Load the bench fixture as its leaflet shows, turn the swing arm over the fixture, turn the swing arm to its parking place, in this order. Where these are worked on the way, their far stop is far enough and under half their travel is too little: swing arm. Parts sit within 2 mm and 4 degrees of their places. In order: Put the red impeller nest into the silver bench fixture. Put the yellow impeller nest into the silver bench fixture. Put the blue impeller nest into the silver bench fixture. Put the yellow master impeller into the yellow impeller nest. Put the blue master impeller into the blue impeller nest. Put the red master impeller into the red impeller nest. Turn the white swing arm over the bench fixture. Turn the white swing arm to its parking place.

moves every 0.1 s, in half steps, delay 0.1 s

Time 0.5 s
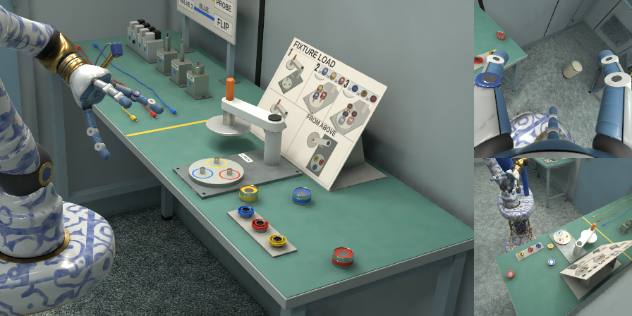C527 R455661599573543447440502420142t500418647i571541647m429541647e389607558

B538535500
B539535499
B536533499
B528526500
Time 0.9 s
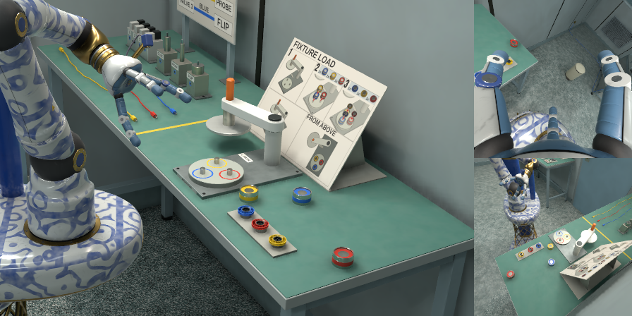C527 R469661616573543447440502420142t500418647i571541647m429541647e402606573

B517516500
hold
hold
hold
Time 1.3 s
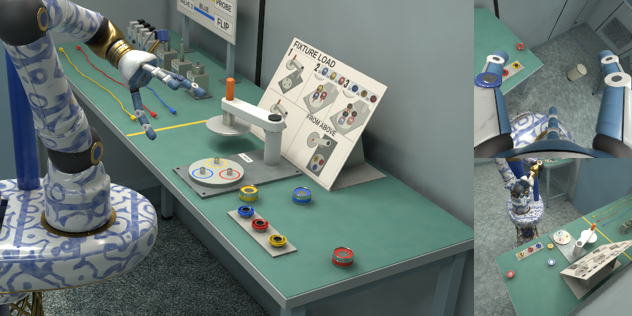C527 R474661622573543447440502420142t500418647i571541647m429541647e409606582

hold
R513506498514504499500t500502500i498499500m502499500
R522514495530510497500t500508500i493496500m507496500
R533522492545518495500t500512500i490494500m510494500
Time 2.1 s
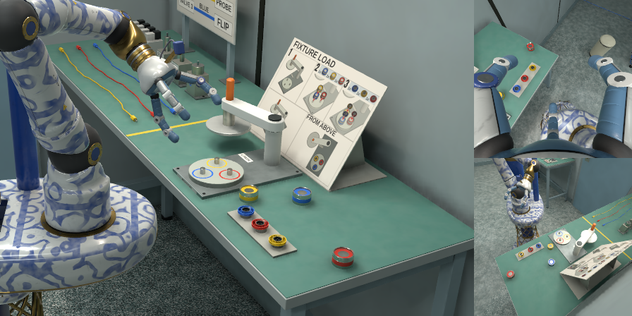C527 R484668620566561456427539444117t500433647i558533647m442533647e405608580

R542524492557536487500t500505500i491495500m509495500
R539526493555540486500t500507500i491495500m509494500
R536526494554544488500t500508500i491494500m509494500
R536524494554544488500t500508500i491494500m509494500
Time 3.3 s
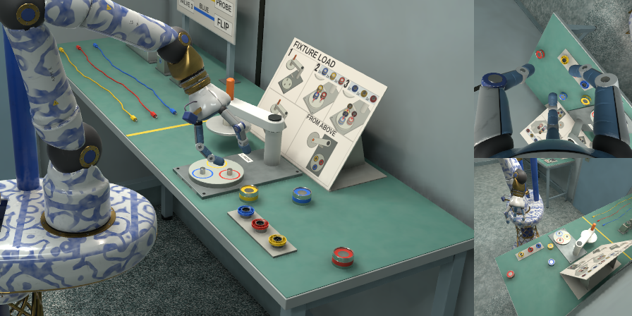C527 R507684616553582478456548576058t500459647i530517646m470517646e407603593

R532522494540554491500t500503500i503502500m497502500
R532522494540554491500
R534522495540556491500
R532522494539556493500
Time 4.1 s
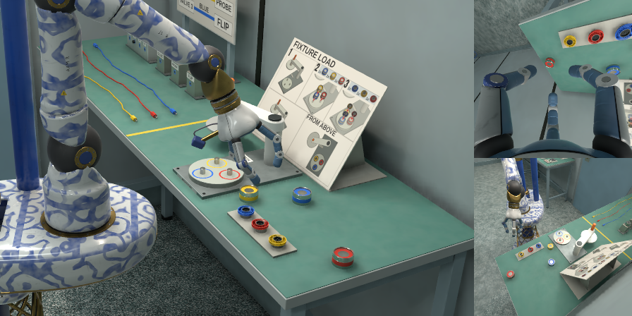C527 R521693614547587486536495593059t500462646i532519646m468518646e421599607

R534522495535558493500
R534522495535558493500
R532522494535558493500
R533522492534558495500
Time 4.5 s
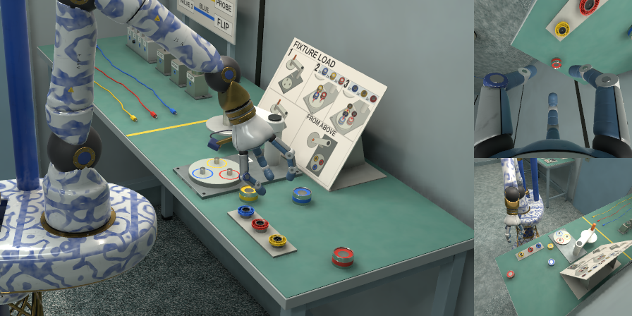C527 R528698613546588488571472565059t500462646i532519646m468518646e430599613

R535524493534560495500
R535524493532560494500
R534524495532560494500
R535524496532560494500
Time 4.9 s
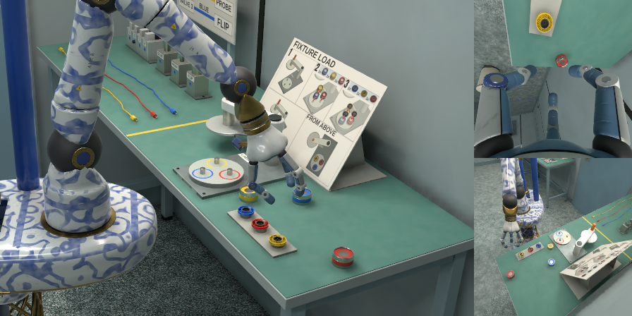C527 R535703611545589490588458520059t500462646i532519646m468518646e440601618

R536526494532560494500
R537528492532560494500
R537526492532560494500
R539528493532560494500
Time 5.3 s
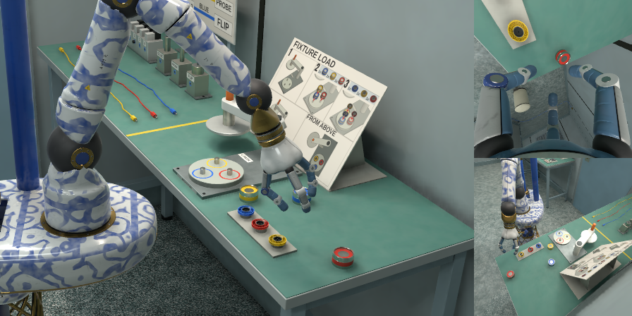C527 R543709610544589491584455470059t500462646i532519646m468518646e450604622

R540530491529560494500
R542534493529560494500
R545536495530560492500
R546538493530560492500e553534520
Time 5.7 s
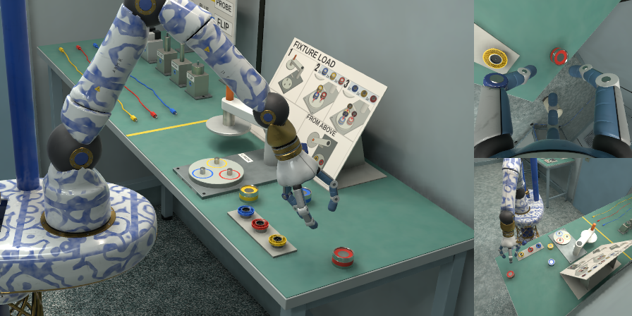C527 R552716608544589491559464428059t500462646i532519646m468518646e461609626

R545538492527554493500
R538538495519538495500
R527534493511520497500
R514520497
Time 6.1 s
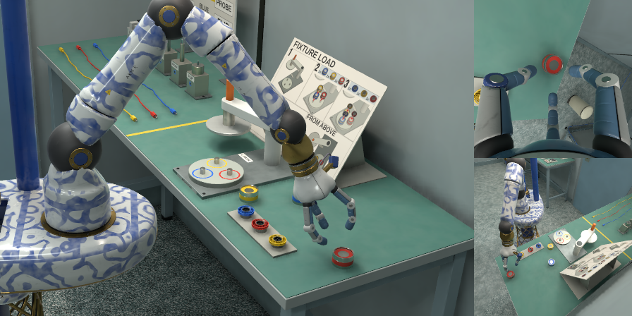C527 R561724607544590492529477407059t500462646i532519646m468518646e472616629

hold
R499500502498500499500
hold
R500500500
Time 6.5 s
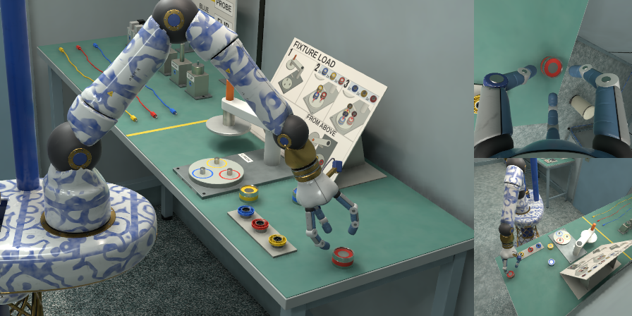C527 R562726607544589491528477407059t500462646i532519646m468518646e474618629

hold
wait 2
R515512498503500514500
R531528495506500525500
R534546495507498527500
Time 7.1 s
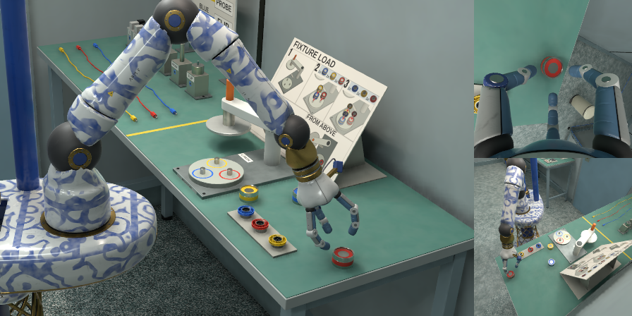C527 R563726607541591492529479407059t500462646i532519646m468518646e476620629

R522552495504498524500t500502500i498499500m502499500
R511546497503500514500t500508500i496498500m504498500
R504534500t500504500
R500518500t500504500i497498500m503498500
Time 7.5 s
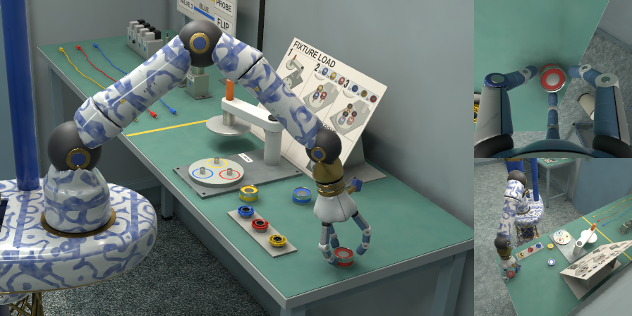C527 R568736606525597495532487406055t500465646i531518646m469518646e487631629

Rt500504500i497498500m503498500
R501500498500500500500i497498500m503498500
Ri497498500m503498500
Rt500503499i495497499m505497499
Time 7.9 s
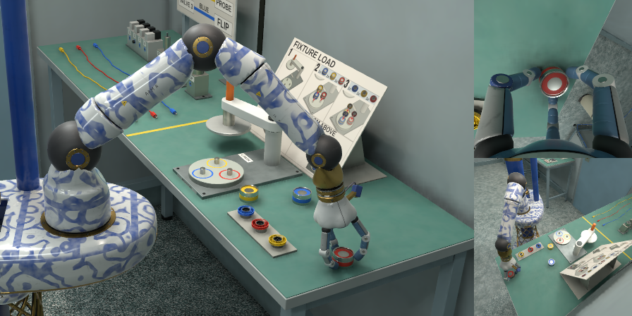C527 R568739606525597496532488406046t500470646i528516646m473516646e489632629

Rt500512495i485491494m515491494
R500496500t500520492i476486488m524486488
R500474500
R497450505t500518493i479488490m523488489
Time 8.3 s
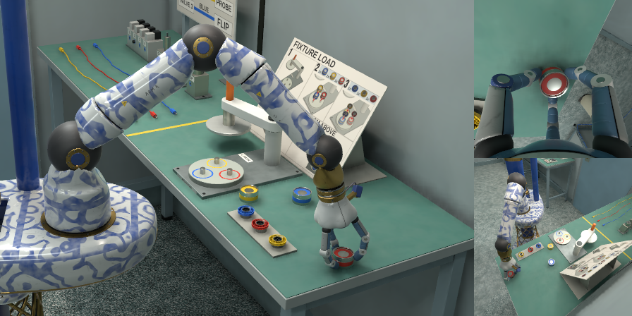C527 R568739606525597496532488406042t500472646i525514646m474514646e489632629

R482432522500496500500t500517494m522488490
R465428547500490500500t500516493i481489491m521489490
R448442567499486502500t500515494i481489492m520489491
R437460581499484502500i482489492
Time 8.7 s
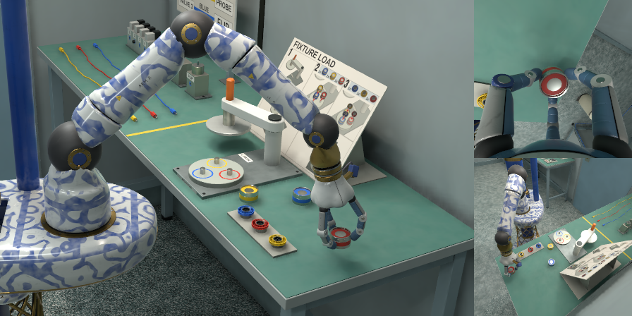C527 R564726610526597497535487407041t500472646i525514645m474514646e481624631

R433478588501482503500
R429486590501480503500t500514494m519489491
R429492590500478504500i483490492
R429496590500476504500t500514495
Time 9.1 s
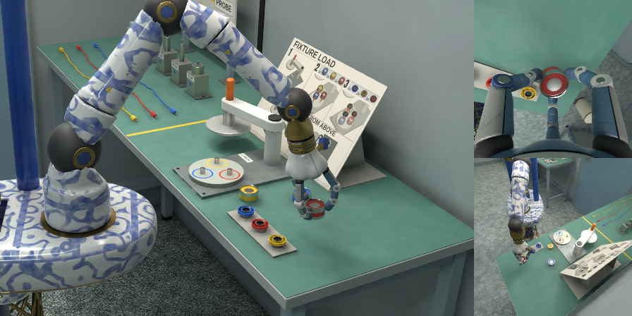C527 R551721628526597500547488412042t500472646i525514645m474514646e467615636

R431498592501476503500
R429500590500476500500t500515494i482489492m520489491
R429500590500476500500
R430500589501476503500
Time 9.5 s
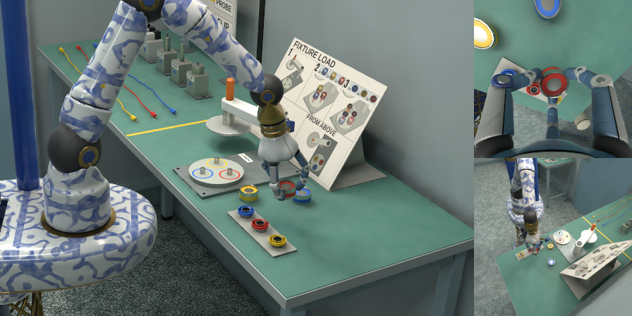C527 R536720648525597504561488422042t500472646i525514645m474514646e457610639

R432500590501476503500
R430500589502476501500
R429500590502478501500
R430502589502480501500
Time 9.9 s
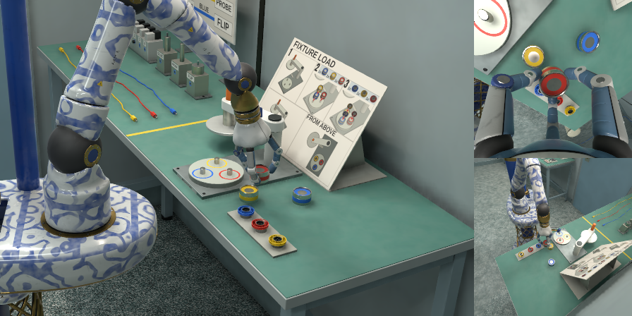C527 R521721667523597508574488434042t500472646i525514645m474514646e448608641

R433504588501482498500
R437508581501484498500
R452514560502490501500
R471518536502494501500
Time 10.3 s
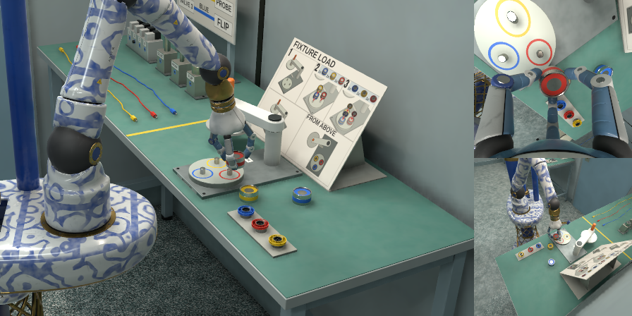C527 R507722686523597511582487444042t500472646i525514645m474514646e442608645

R488512516
hold
hold
hold
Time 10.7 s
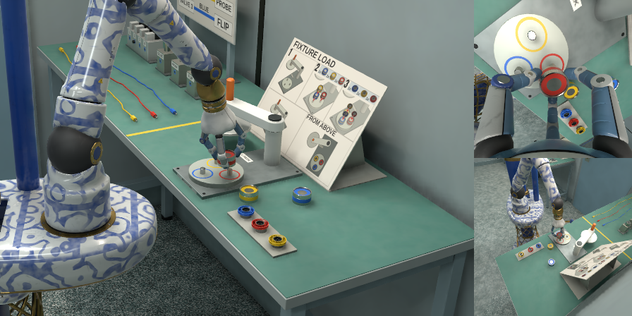C527 R503724691522597512584488446042t500472646i525514645m474514646e441609648

hold
R507510509498500503500
R514520515497500505500
R515522514497500505500
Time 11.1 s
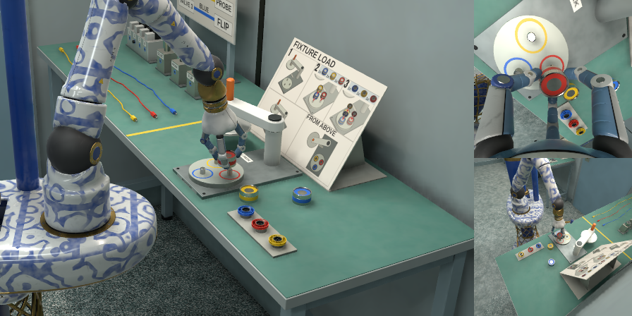C527 R504726692520597512584489447042t500472646i525514645m474514646e442609649

R508518507498500503500
R502514501
R500516500
R500514500
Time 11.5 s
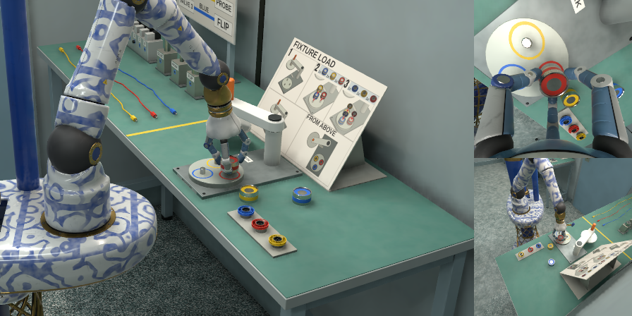C527 R506730693518598510584490447042t500472646i525514645m474514646e446613653

R500514500
R500514500
R500514500
hold
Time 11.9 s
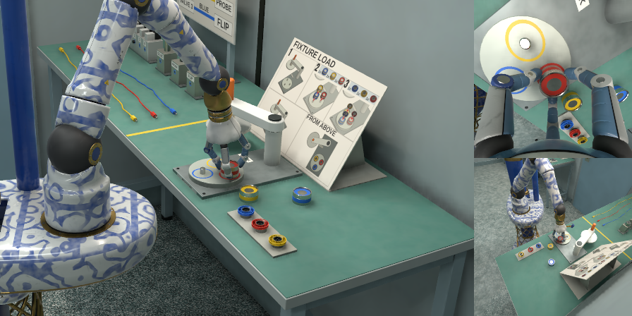C527 R506733693519598510584490447042t500472646i525514645m474514646e447614655

hold
Rt500511496i487492495m516492494
Rt500504499i495497499m506497499
Rt500499500i501500500m499500500
R500500500t500499500i501501500m499500500
Rt500498500i501501500m499501500
Rt500498500i501501500m498501500
Rt500494500i504502500m495503500
Ri505503500m494503500
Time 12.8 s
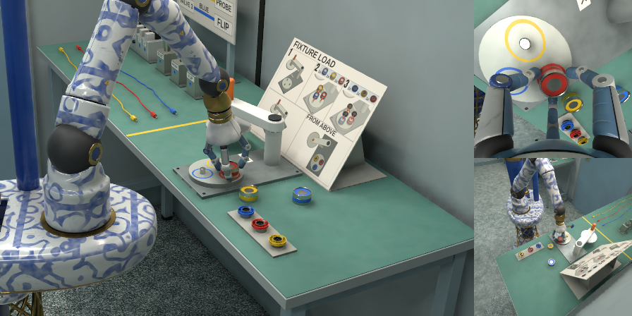C527 R506733693519598510584490447047t500469646i527516646m472516646e448614655

Rt500495500m494504500
R500496500m495504501
R500478500i501501501m496503501
R500456496500498500500m499501501
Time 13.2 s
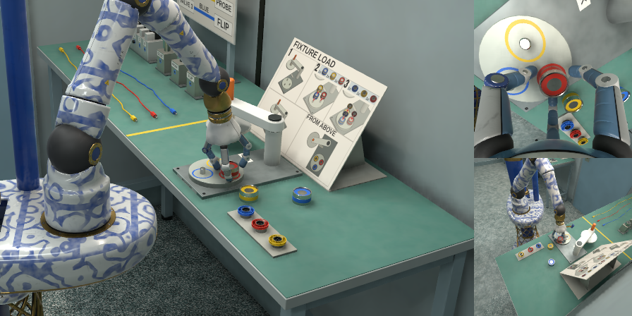C527 R506733693519598510584490447059t500463646i532518646m467519646e447614655

R505438480504488498500m501499500
R511432458508476495500m502498500
R520456428511462490500
R525488408514452485500
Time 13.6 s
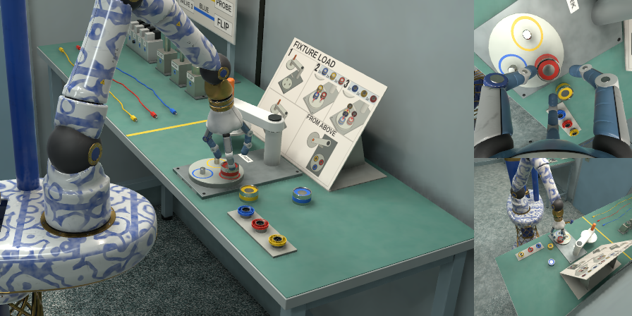C527 R507722689519597515588489454060t500463646i532519647m466520647e444608645

R530514404515452483500m501500500
R530526415512460484500e537496438
R525534447506474490500
R515534479502488497500
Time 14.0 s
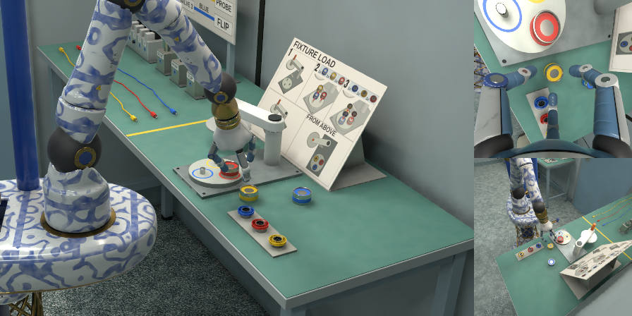C527 R512723671523592531597482482059t500463646i532519647m467519647e449605628

R507524497
R503508499
hold
hold
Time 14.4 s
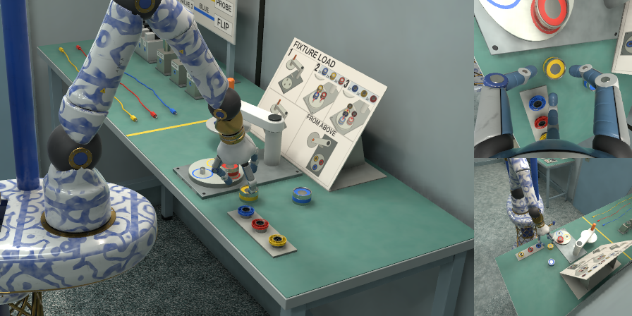C527 R514728669523592533597480488059t500463646i532519647m467519647e455606627

hold
R511512513492498505500
R520526526484498511500
R520542526481500512500
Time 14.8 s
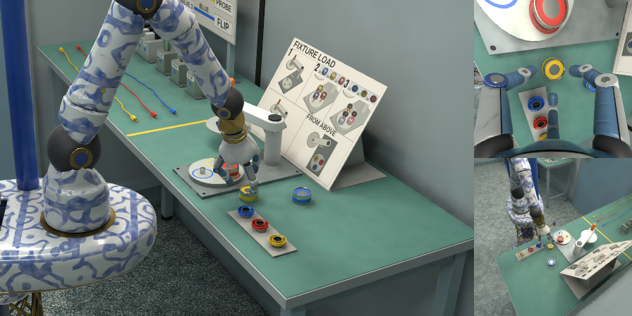C527 R516729670520593530598482489059t500463646i532519647m467519647e456607629

R512546514486500508500t500502501i497498500m503498500
R506540506493500503500t500507501i495497500m505497500
R501530503497500501500t500504501
R500516500t500506500i495497500m505497500
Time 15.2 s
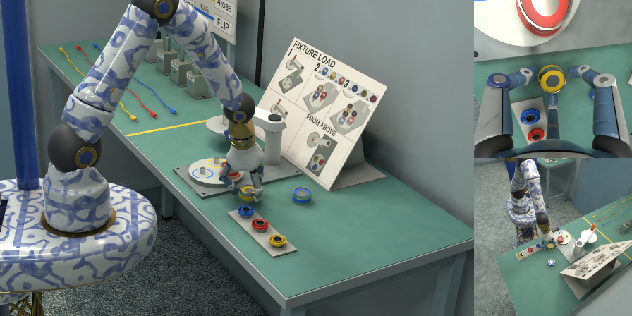C527 R518738673515596522599487490052t500467647i529517647m471517647e462613640

Rt500502499i498499499m502499499
Rt500509497i490494496m510494496
R500500500t500516494i481489492m518489492
Rt500520492i477486489m523487489
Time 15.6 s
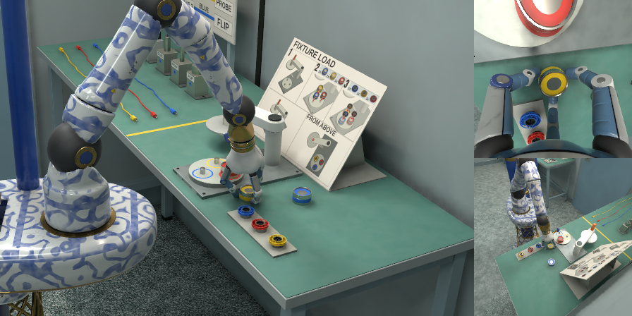C527 R518739673515596522599487490043t500470646i525515646m474515646e464614640

Rt500521492i477486489m524486489
R500496500t500519492i478487489m522487489
R500474500t500518493i479487490m521488490
R498450503500502500500t500517494i480488491m520488491
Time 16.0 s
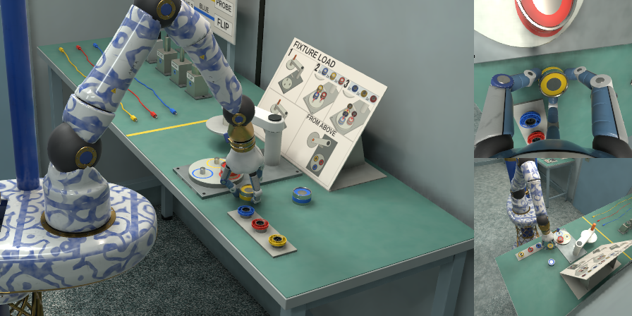C527 R518739673515596522599487490041t500471646i524515646m475515646e464614640

R489428519500508500500i481488491m519488491
R477418538500516500500t500516494i482489492m519489492
R462434563497526501500m518489492
R449456584497534501500t500515494i483490492
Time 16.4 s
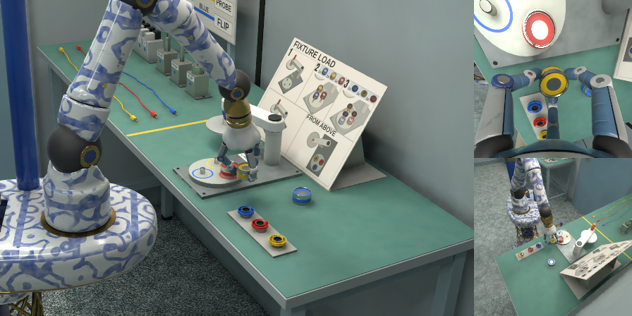C527 R515724678517596521597487482041t500471646i524515646m475515646e453609639

R444480597498538499500t500515495i484490493m517490493
R441492598500538500500
R443506594501534498500t500514495
R449518584501528498500
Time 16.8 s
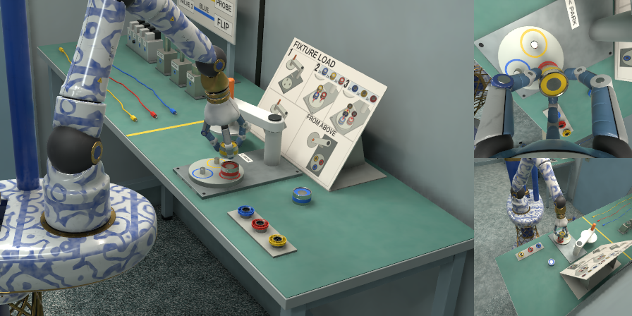C527 R503720698521597515589487457041t500471646i524515646m475515646e441609649

R466530557501518498500i485490494m516490493
R482534526503508499500i485491494
R494524506
Rt500513495i486491494m515491494
